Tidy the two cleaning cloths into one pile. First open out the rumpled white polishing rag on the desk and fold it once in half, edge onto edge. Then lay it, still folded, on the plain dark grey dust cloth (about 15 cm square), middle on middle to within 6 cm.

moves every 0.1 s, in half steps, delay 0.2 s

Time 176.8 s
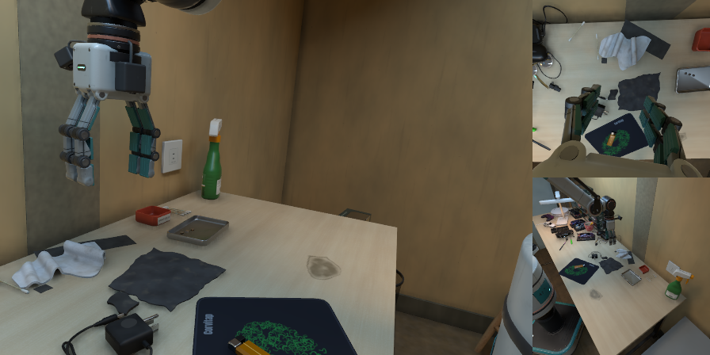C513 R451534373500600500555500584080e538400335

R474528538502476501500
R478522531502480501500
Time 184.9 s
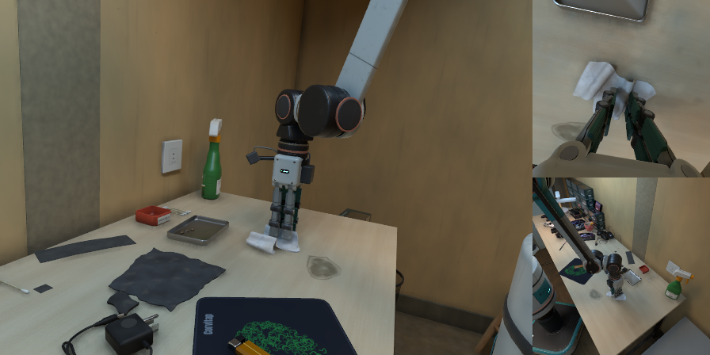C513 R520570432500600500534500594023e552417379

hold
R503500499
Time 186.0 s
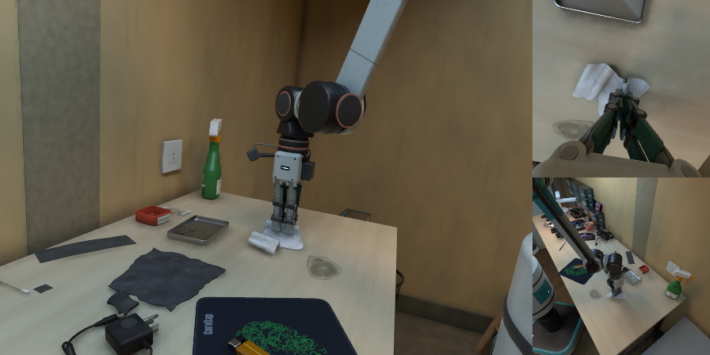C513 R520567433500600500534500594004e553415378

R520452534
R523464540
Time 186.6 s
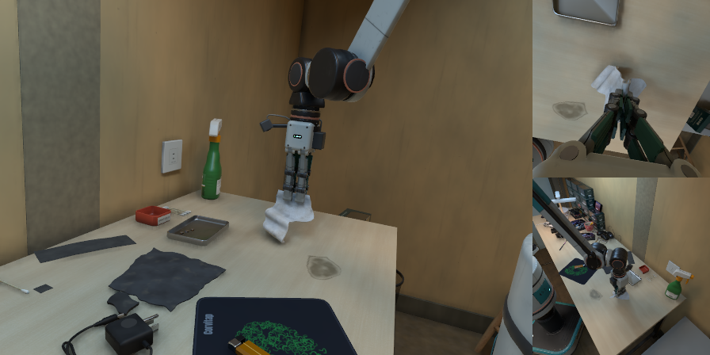C513 R526553444500600500534501594004e561409375

R515502525
R509500516
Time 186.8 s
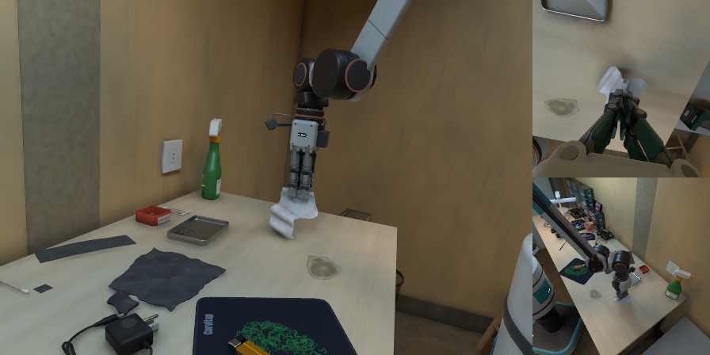C513 R528553449499600500534501594004e562410377

R505498506
hold
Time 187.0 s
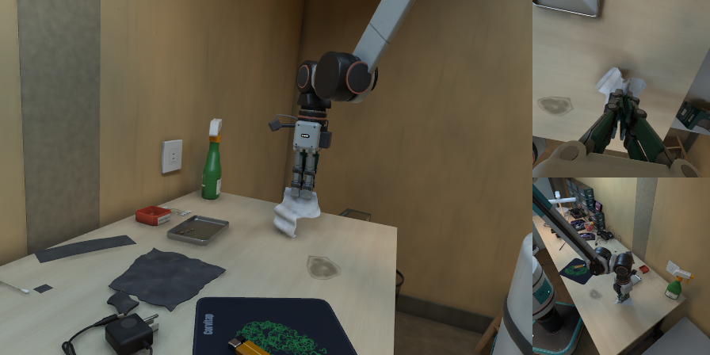C513 R530553453499600500534500594004e563411378

hold
hold
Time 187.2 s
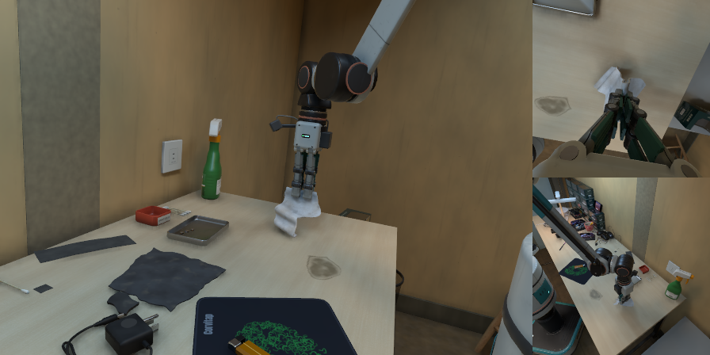C513 R530553454500600500534500594004e563411379

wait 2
R500498500
hold
R501498498
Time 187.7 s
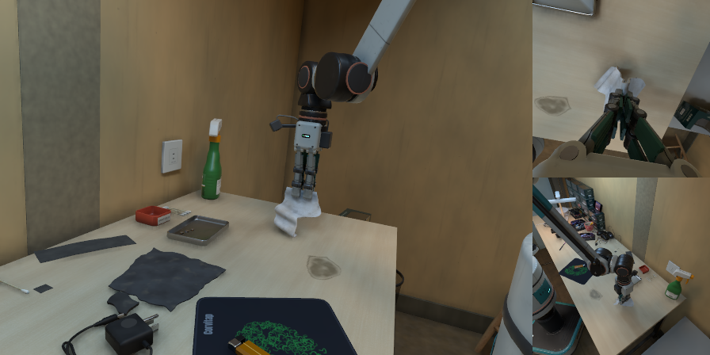C513 R530553454500600500534500594004e563411379

hold
hold
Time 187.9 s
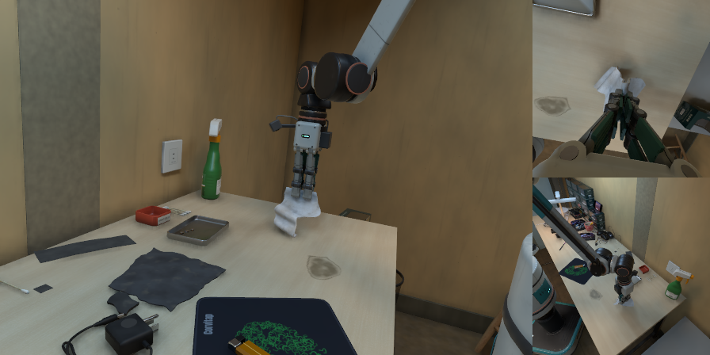C513 R530553454500600500534500594004e563411379

R503498502496502502500
R508498506492502504500
R514500512484500509500
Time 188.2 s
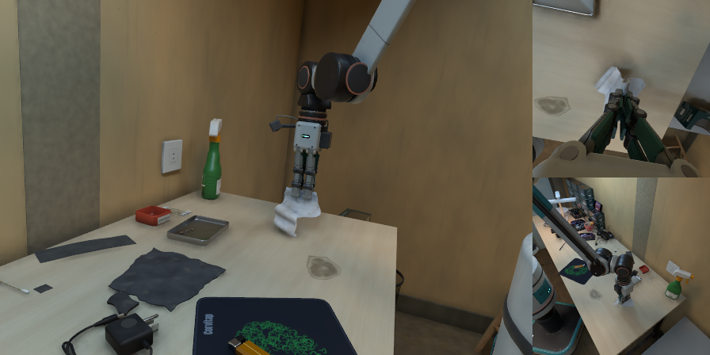C513 R530553454500600500534500594004e563411379

R516502519479500512500
R522506525475500515500
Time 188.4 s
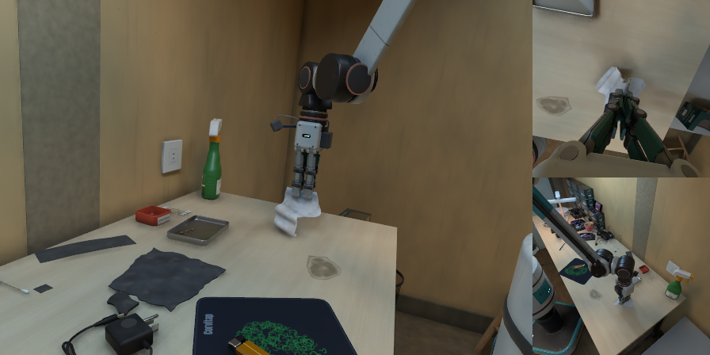C513 R531554454498600497535503594004e564412380

R523510526474500516500
R525514527478500514500
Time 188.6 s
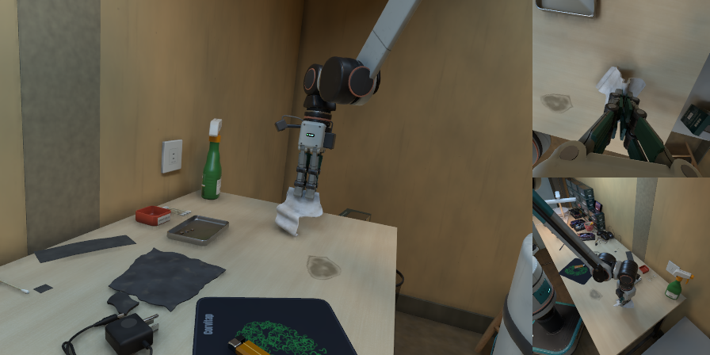C513 R532554456494599489534512593004e566415384

R525518524487500508500
R522518520500500500500
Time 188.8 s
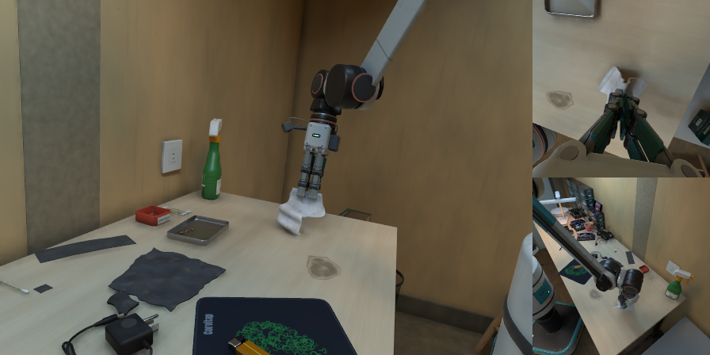C513 R535555459488597479533524591004e569420389

R519520515512500494500
R515520513522500486500
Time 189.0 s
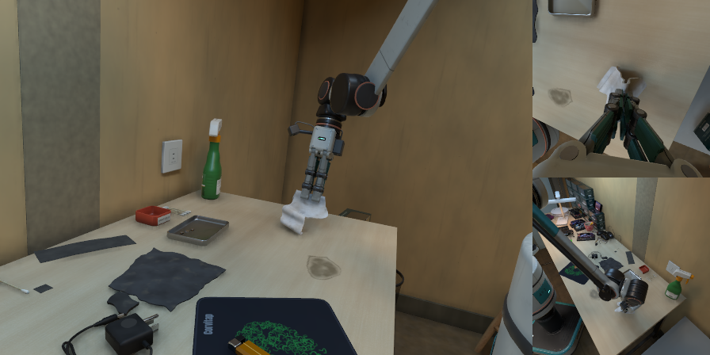C513 R537557462485595474532529590004e571424393

R512520511527500482500
R509520508526500484500
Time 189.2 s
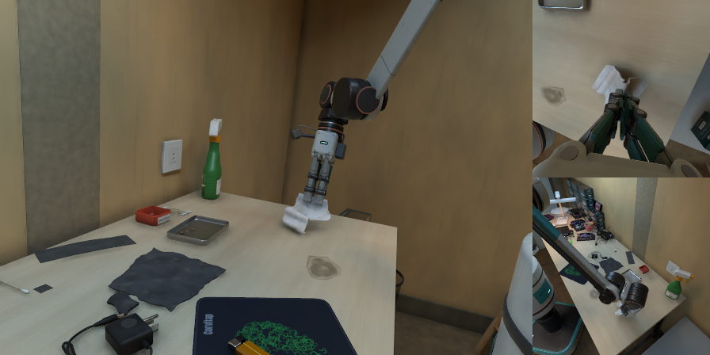C513 R540560465486596477533526591004e571425394

R507520507522500489500
R508520506516500491500
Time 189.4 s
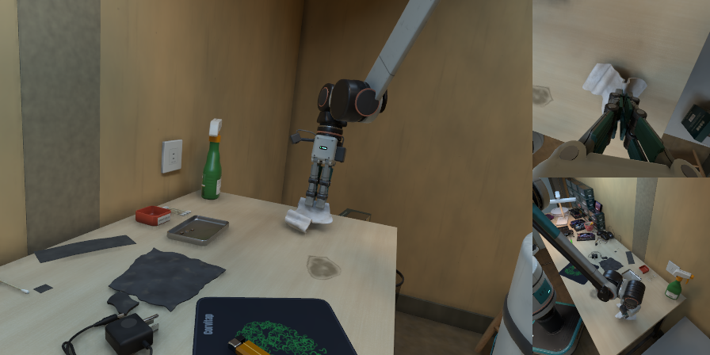C513 R541563466493599487534515593004e569424393

R507518505509500494500
R505514503
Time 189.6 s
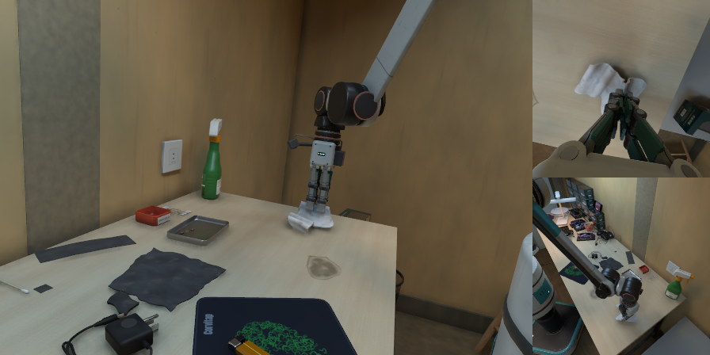C513 R542566467497600495535505594004e568424392

R503510502503500499500
hold
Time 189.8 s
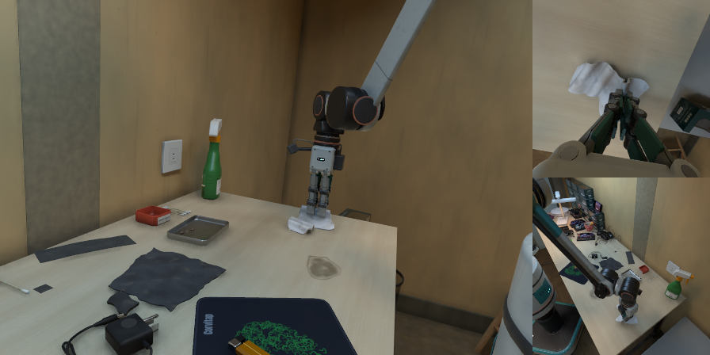C513 R543568468500600499535501594004e567425392

hold
hold
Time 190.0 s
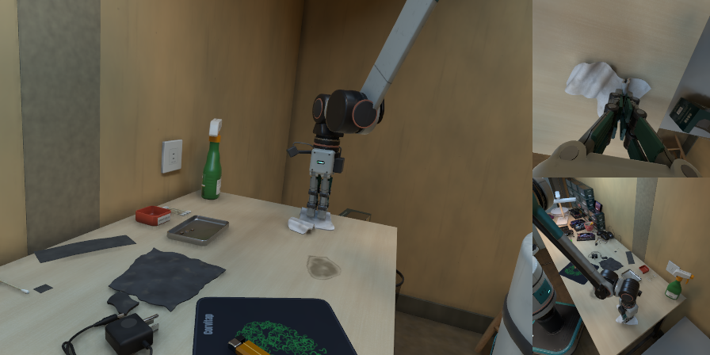C513 R543570468500600500535500594004e567425393

R501498498500500500519
hold
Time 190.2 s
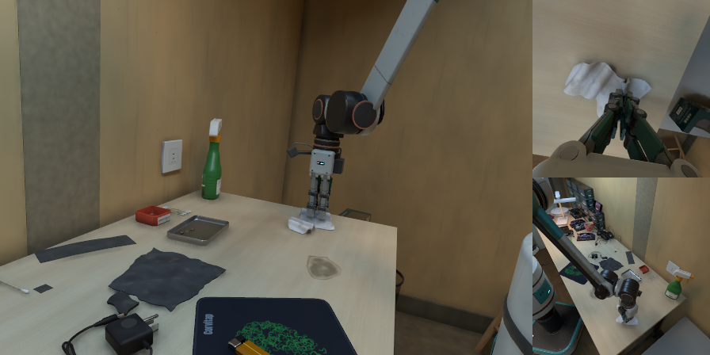C513 R543570468500600500535500594004e567426393

hold
R501496498
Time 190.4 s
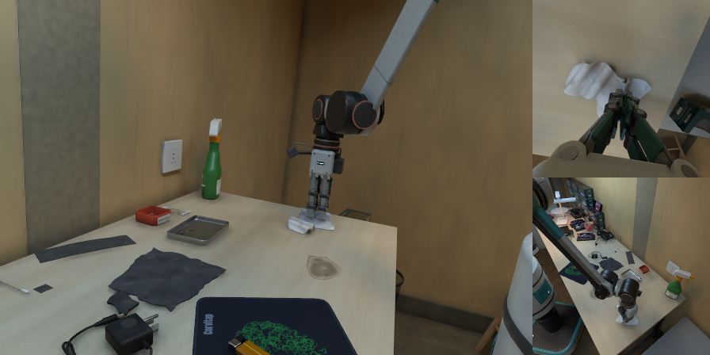C513 R543570468500600500535500594006e567426393

hold
hold
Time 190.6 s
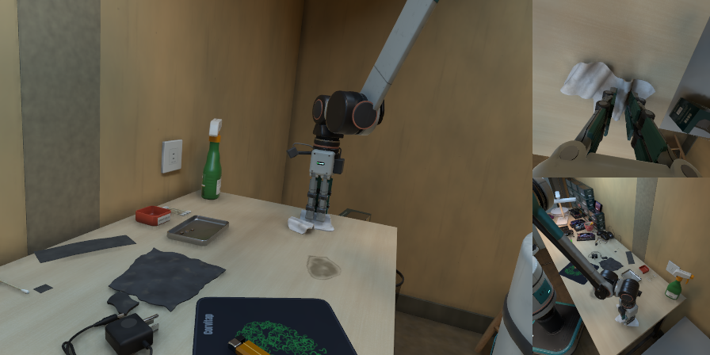C513 R543570468500600500535500594023e567426393

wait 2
R501498498
R501500498
R501502498
R501502498
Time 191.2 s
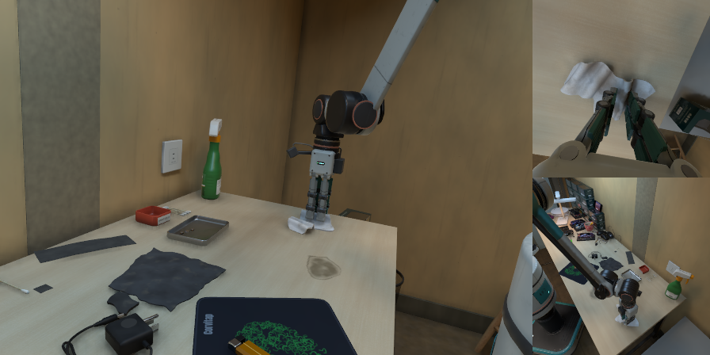C513 R543570468500600500535500594023e567426393

R501502498
R501502498
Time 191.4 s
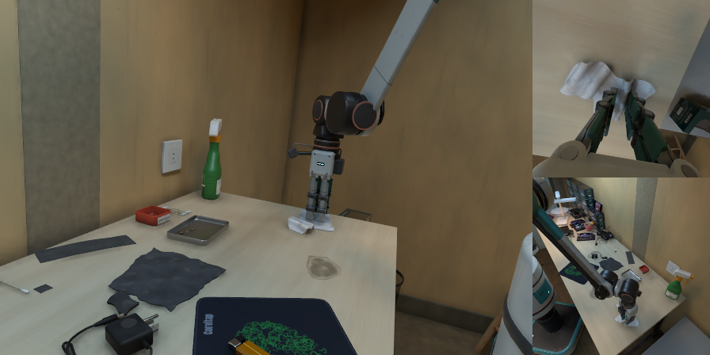C513 R543570468500600500535500594023e567426393

R498502499500500500512
R498502499
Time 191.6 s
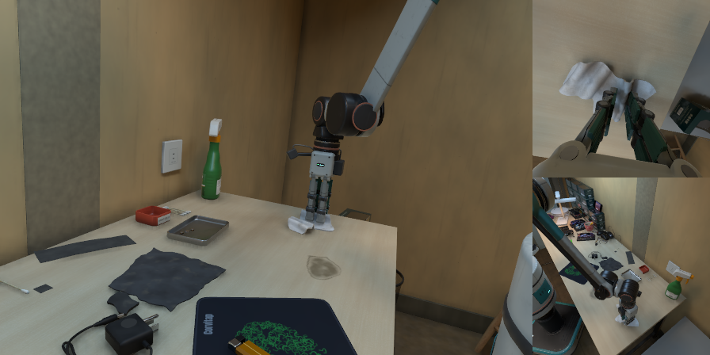C513 R543571468500600500535500594023e567426393

R501500498
R503500499
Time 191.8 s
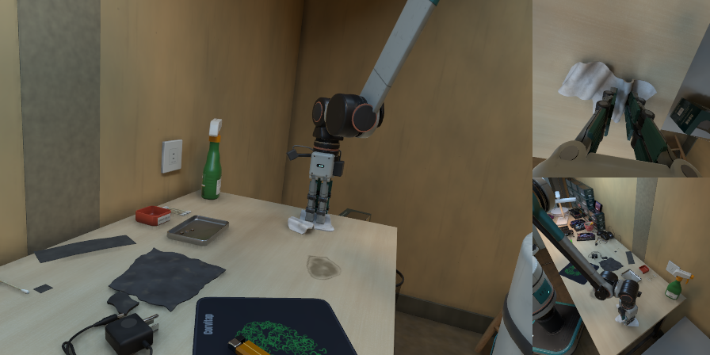C513 R543571468500600500535500594024e566427394

R501502498500500500512
R501504498
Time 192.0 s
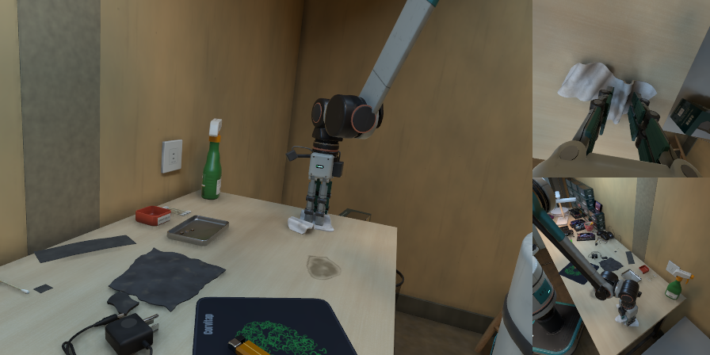C513 R543572468500600500535500594035e566427394

hold
R501502498
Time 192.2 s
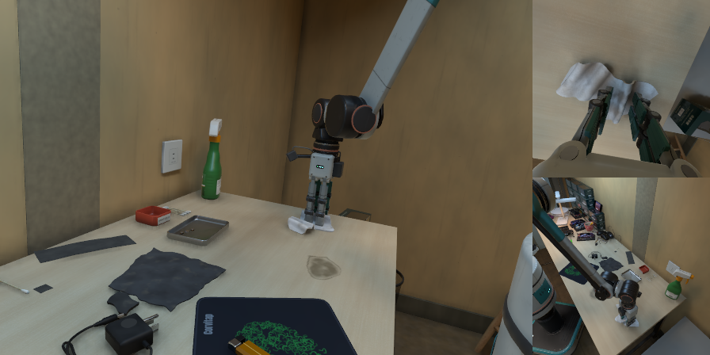C513 R543572468500600500535500594045e566427394

R501502498500500500511
hold
